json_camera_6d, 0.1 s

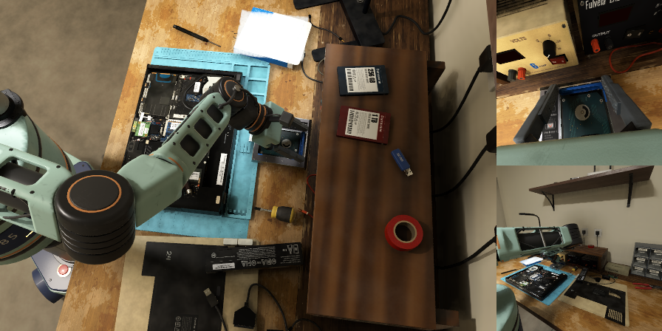R 125 -52 1029, 77 35 53, -16 91 -38, 69. Camera 962, -4 -39 -92
{"arm": {"position": [0.125, -0.052, 1.029], "rotation": [0.622, -0.207, -0.755, -0.156, 0.912, -0.379], "gripper": 0.069}}

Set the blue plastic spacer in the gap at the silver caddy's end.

{"arm": {"position": [0.123, -0.052, 1.029], "rotation": [0.629, -0.210, -0.748, -0.154, 0.910, -0.385], "gripper": 0.060}}
